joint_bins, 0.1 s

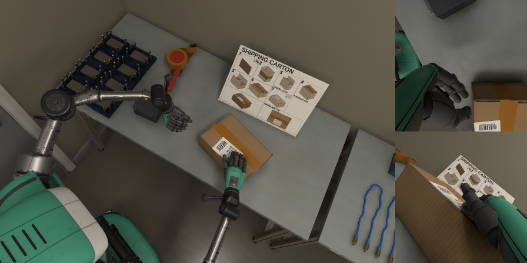R joints 45 30 -36 80 69 -24 -28, 689 -102 891, 52 36 -78, 63 46 63, 0, tips 55 104 75, 22 112 122, 7 113 123, -13 111 120, -32 103 103. L joints 117 40 -112 78 -67 64 -21, 648 146 1005, 52 -68 -52, 30 -43 85, 13, tips 15 -33 124, 21 -61 125, 4 -61 125, -13 -61 122, -28 -63 109. Torso joints 231. Base. Camera 242 -241 2122, 33 26 -91, 74 -66 8

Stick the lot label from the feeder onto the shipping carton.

127 129 129 131 128 130 128 0 128 128 128 128 128 128 128 128 128 128 126 128 128 128 128 128 129 128 129 128 128 128 34 128 128 128 128 128 128 128 128 128 128 128 128 128 128 128 128 128 128 128
